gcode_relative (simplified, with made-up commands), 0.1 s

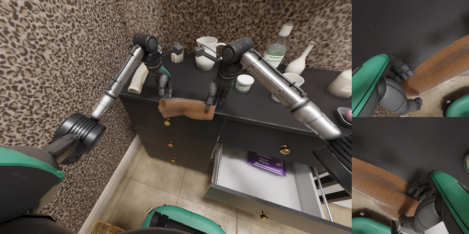R 539 35 881, -48 17 -86, 87 -2 -49, 47, tips 14 16 124, 21 78 125, 4 78 125, -13 77 122, -27 80 110. L 539 216 881, -48 -17 -86, -87 -1 48, 46, tips 15 -16 124, 21 -77 126, 4 -77 125, -12 -78 122, -28 -80 110. Base. Head 18 42. Camera 143 26 1266, 60 23 -77, 31 -95 -5

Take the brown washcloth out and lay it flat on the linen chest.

T1 G91 G1 X-1.3 Y0.1 Z-1.0 A0.0 B0.0 C0.0 S48.7
T2 G91 G1 X-1.5 Y-0.4 Z0.1 A0.0 B0.0 C0.0 S48.1
T2 M100 (index) 0.0 -0.1 -1.0
T2 M100 (ring) -1.1 -0.6 -0.1
